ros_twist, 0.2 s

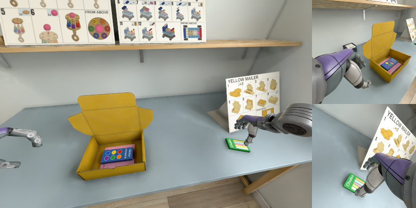R 461 -434 84, 0 0 -100, 95 -30 0, 75, tips 15 2 125, 21 91 125, 4 93 125, -13 94 122. L 407 377 163, -7 -50 -86, -95 29 -9, 46, tips 15 -17 124, 21 -77 125, 4 -79 125, -12 -79 122. Base. Head -6 36. Camera 193 -8 477, 81 -8 -58, -10 -100 0

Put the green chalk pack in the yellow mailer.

right_twist: {linear: {x: 0.000, y: 0.000, z: 0.000}, angular: {x: 0.00, y: 0.00, z: 0.00}}
right_gripper: {position: 0.077}
right_thumb: {thumb_x: 0.000, thumb_y: 0.005, thumb_z: 0.001}
right_index: {index_x: 0.000, index_y: 0.000, index_z: 0.000}
right_middle: {middle_x: 0.000, middle_y: 0.000, middle_z: 0.000}
right_ring: {ring_x: 0.000, ring_y: 0.000, ring_z: 0.000}
left_twist: {linear: {x: 0.000, y: 0.000, z: 0.000}, angular: {x: -0.01, y: 0.00, z: -0.01}}
left_gripper: {position: 0.045}
left_thumb: {thumb_x: 0.000, thumb_y: 0.000, thumb_z: 0.000}
left_index: {index_x: 0.000, index_y: -0.007, index_z: 0.000}
left_middle: {middle_x: -0.003, middle_y: 0.005, middle_z: 0.001}
left_ring: {ring_x: 0.000, ring_y: 0.000, ring_z: 0.000}
cmd_vel: {linear: {x: 0.000, y: 0.000}, angular: {z: 0.00}}
head: {pan: 0.00, tilt: 0.00}
